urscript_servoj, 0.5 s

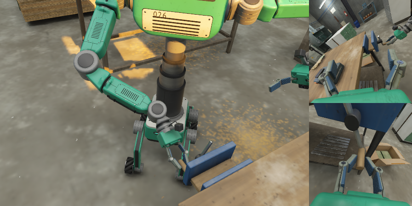R joints 60 10 86 80 -4 36 78, 598 114 713, 70 58 -42, 64 -77 0, 21. L joints 66 107 97 132 26 -8 35, 435 421 971, 82 -53 -21, -57 -74 -35, 116. Torso joints 230. Camera 1121 79 1463, -74 -11 -67, -18 98 4
servoj([1.0510, 0.1666, 1.4925, 1.4038, -0.0678, 0.6246, 1.3562]) # right
rq_move(209) # right
servoj([1.1539, 1.8729, 1.6964, 2.3012, 0.4617, -0.1392, 0.6157]) # left
rq_move(0) # left
set_torso([0.230])

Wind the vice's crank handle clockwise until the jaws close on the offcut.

servoj([1.0169, 0.0394, 1.5050, 1.4487, -0.0717, 0.7929, 1.3253]) # right
rq_move(215) # right
servoj([1.1525, 1.8736, 1.6997, 2.3027, 0.4613, -0.1387, 0.6173]) # left
